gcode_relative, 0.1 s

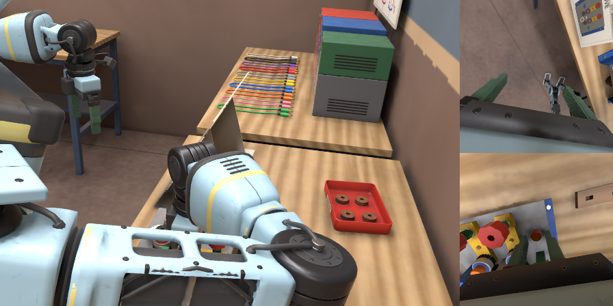R 403 -102 97, -1 0 -100, -75 -66 1, 34. L 412 381 208, 0 0 -100, 0 -100 0, 110. Base. Camera 29 -636 654, 58 68 -45, 78 -62 6

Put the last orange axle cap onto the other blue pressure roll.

T1 G91 G1 X0.7 Y0.7 Z-3.7
